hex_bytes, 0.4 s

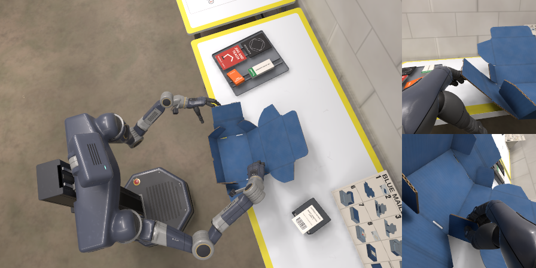R 112 1478 303, 32 95 2, -17 4 99, 0, tips 18 55 118, 22 67 124, 4 65 122, -13 81 122, -28 83 109. L -105 1486 623, 58 68 -44, -81 43 -41, 96, tips 15 12 123, 21 -106 124, 4 -106 125, -12 -107 122, -45 -95 106. Base. Camera 2353, -10 94 33, 99 10 0

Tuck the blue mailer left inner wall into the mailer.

8FF7FC80085A6777DBFFF80682B7DD8008008007FC80D8058008008008008008009388657F29587E68710008008008008008008008008008008008008008317E67FC800800800
